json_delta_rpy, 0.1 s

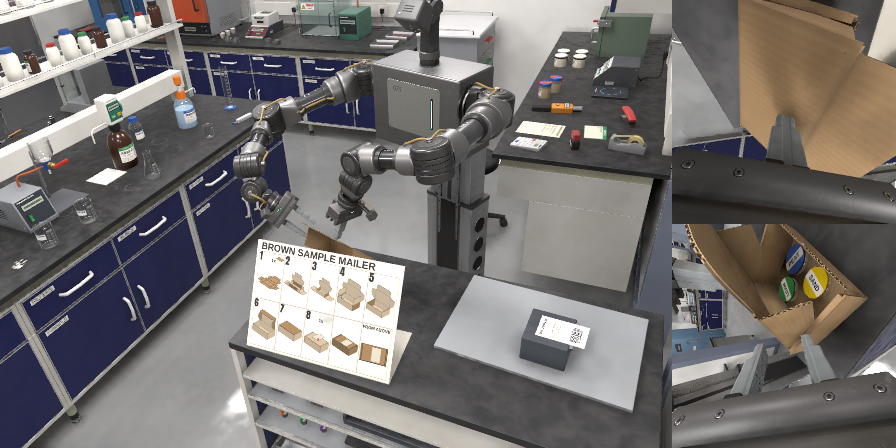R 526 -114 1025, -39 69 -61, 61 -29 -73, 42. L 513 19 1047, 17 -30 -94, 98 3 17, 0. Base. Camera 1415 1117 1995, -53 -65 -54, -73 68 -9

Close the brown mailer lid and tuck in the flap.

{"right": {"position": {"x": 1.4, "y": -1.1, "z": 3.0}, "rotation": {"roll": 2.9, "pitch": -0.9, "yaw": -1.9}, "grip": 0.46}, "left": {"grip": 0.03}}
